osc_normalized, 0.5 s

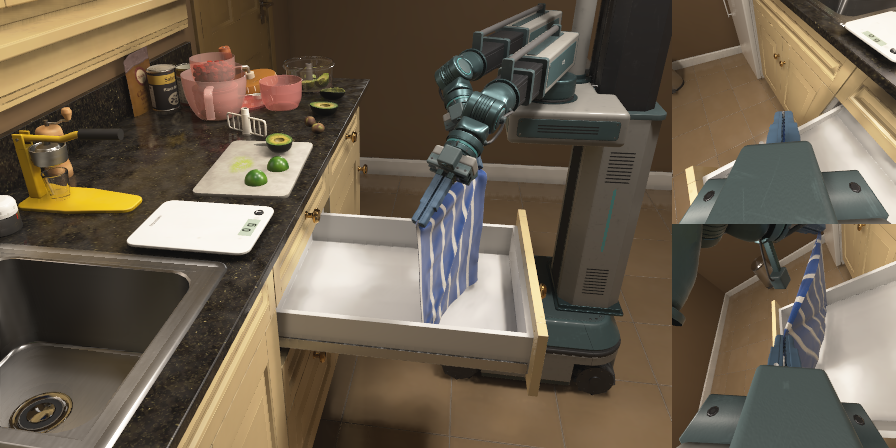R 237 588 930, -25 77 -59, 84 -13 -52, 2. L 333 835 923, 41 67 -62, 89 -43 13, 2. Camera 289 1776 1420, 18 -86 -48, -98 -19 -3

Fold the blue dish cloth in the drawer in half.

[0.000, 0.000, 0.005, 0.000, 0.000, 0.000, 0.88, 0.000, -0.001, -0.008, 0.003, -0.002, -0.001, 0.88]
